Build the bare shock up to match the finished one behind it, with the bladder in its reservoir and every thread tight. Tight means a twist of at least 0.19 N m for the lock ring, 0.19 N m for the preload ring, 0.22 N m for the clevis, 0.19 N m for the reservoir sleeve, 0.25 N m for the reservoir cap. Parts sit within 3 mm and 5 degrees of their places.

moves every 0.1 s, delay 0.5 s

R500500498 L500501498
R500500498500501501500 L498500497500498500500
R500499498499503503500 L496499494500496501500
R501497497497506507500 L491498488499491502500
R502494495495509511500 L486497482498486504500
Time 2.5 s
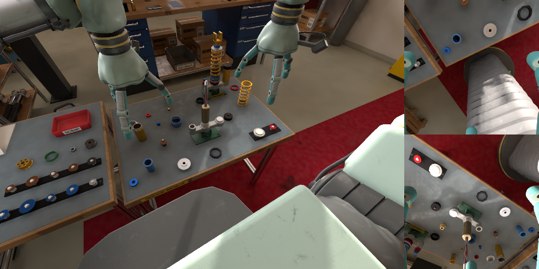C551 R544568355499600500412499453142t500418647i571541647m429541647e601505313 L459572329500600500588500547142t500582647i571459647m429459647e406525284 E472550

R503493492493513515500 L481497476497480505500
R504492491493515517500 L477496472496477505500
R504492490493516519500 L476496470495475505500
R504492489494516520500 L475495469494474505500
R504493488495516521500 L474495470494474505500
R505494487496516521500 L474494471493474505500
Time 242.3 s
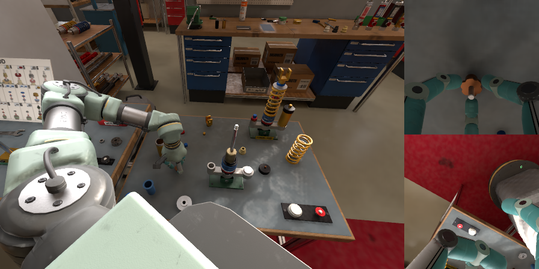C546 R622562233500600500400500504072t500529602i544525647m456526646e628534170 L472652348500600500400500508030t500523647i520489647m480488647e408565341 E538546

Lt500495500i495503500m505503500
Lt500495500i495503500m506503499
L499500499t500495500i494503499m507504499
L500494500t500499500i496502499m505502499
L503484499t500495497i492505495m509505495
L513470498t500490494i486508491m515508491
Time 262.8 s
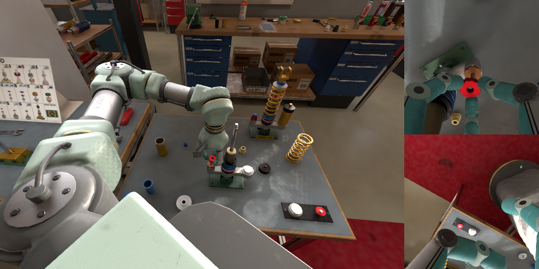C546 R622561233500600500400500504071t500529603i544525647m456526646e628533170 L508624340500600500400500509023t500518646i518490646m483490646e440559355 E538546

L497507502
L497508502
L498508501
L498507500
L499505499
L499504499
L499504499
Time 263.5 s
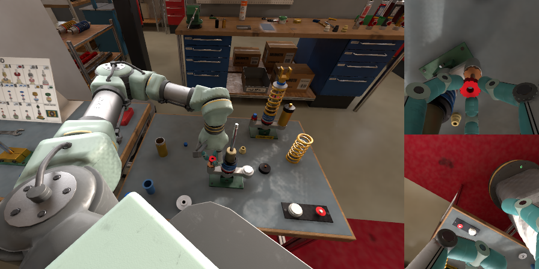C546 R622561233500600500400500504071t500529603i544525647m456526646e628533170 L507625340500600500400500509023t500518646i518490646m483490646e439560355 E538546

L499504499
L499505499
L499505499
L499507500
L499501500
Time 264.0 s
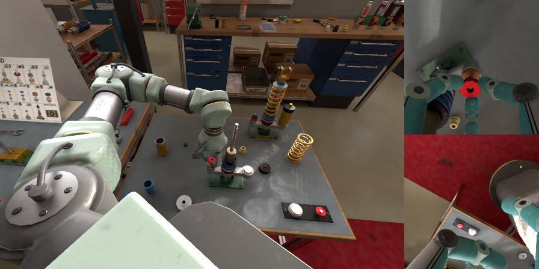C546 R622561233500600500400500504072t500529602i544525647m456526646e628533170 L507628341500600500400500509023t500518646i518490646m483490646e439561355 E538546

hold
hold
hold
hold
Lt500494498i489504495m510505495
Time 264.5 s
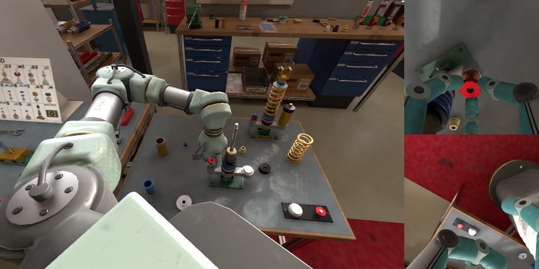C546 R622561233500600500400500504071t500529603i544525647m456526646e628533170 L507629341500600500400500509023t500518646i518490646m483491646e439562355 E538546

hold
L499502499
L499504499
L499506499
L499507499
